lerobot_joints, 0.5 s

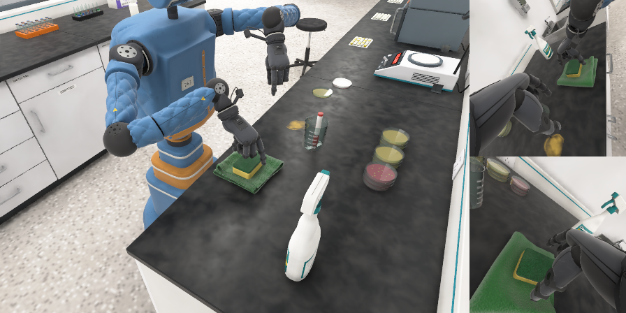R joints 73 51 -64 123 43 -95 74, 528 -236 78, 3 0 -100, 97 -23 3, 66, tips 16 -10 123, 29 102 124, 6 44 75, -13 41 67. L joints 103 30 -78 112 78 -71 38, 485 10 196, 1 -2 -100, -69 73 -2, 39, tips 17 -8 124, 27 -84 125, 6 -44 75, -13 -40 67. Torso joints 319. Camera 897 -882 693, -42 64 -64, 85 53 -2
{"right_j1.pos": 72.7, "right_j2.pos": 51.0, "right_j3.pos": -63.6, "right_j4.pos": 122.7, "right_j5.pos": 43.0, "right_j6.pos": -94.7, "right_j7.pos": 74.2, "right_grip.pos": 69, "right_thumb_x.pos": 16.3, "right_thumb_y.pos": -9.6, "right_thumb_z.pos": 122.6, "right_index_x.pos": 28.6, "right_index_y.pos": 101.8, "right_index_z.pos": 124.4, "right_middle_x.pos": 5.6, "right_middle_y.pos": 43.9, "right_middle_z.pos": 74.9, "right_ring_x.pos": -13.1, "right_ring_y.pos": 40.6, "right_ring_z.pos": 66.9, "left_j1.pos": 103.0, "left_j2.pos": 29.9, "left_j3.pos": -77.7, "left_j4.pos": 111.5, "left_j5.pos": 77.7, "left_j6.pos": -71.2, "left_j7.pos": 38.3, "left_grip.pos": 40, "left_thumb_x.pos": 16.7, "left_thumb_y.pos": -8.4, "left_thumb_z.pos": 123.5, "left_index_x.pos": 26.9, "left_index_y.pos": -83.6, "left_index_z.pos": 125.2, "left_middle_x.pos": 5.6, "left_middle_y.pos": -43.6, "left_middle_z.pos": 75.2, "left_ring_x.pos": -13.1, "left_ring_y.pos": -40.1, "left_ring_z.pos": 66.8, "t1.pos": 319.1}

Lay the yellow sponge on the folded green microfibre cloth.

{"right_j1.pos": 78.4, "right_j2.pos": 59.1, "right_j3.pos": -55.2, "right_j4.pos": 125.0, "right_j5.pos": 55.3, "right_j6.pos": -98.0, "right_j7.pos": 67.2, "right_grip.pos": 71, "right_thumb_x.pos": 16.5, "right_thumb_y.pos": -11.0, "right_thumb_z.pos": 122.3, "right_index_x.pos": 28.7, "right_index_y.pos": 102.6, "right_index_z.pos": 124.1, "right_middle_x.pos": 5.6, "right_middle_y.pos": 43.9, "right_middle_z.pos": 75.0, "right_ring_x.pos": -13.2, "right_ring_y.pos": 40.6, "right_ring_z.pos": 67.0, "left_j1.pos": 103.0, "left_j2.pos": 29.9, "left_j3.pos": -77.7, "left_j4.pos": 111.5, "left_j5.pos": 77.7, "left_j6.pos": -71.2, "left_j7.pos": 38.3, "left_grip.pos": 40, "left_thumb_x.pos": 16.8, "left_thumb_y.pos": -8.5, "left_thumb_z.pos": 123.5, "left_index_x.pos": 26.8, "left_index_y.pos": -83.8, "left_index_z.pos": 125.2, "left_middle_x.pos": 5.6, "left_middle_y.pos": -43.6, "left_middle_z.pos": 75.3, "left_ring_x.pos": -13.3, "left_ring_y.pos": -39.9, "left_ring_z.pos": 66.6, "t1.pos": 319.1}
